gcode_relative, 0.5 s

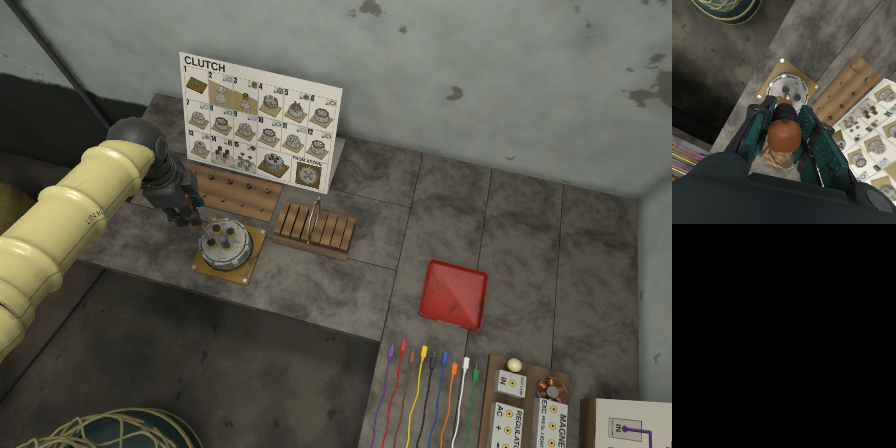R 766 -147 276, 1 -3 -100, 89 46 -1, 31. Base. Camera 543 -581 1071, 37 17 -91, 41 -91 0

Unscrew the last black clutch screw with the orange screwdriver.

G91 G1 X-3.4 Y1.9 Z-8.6 A0.1 B0.0 C-24.4 S0.5
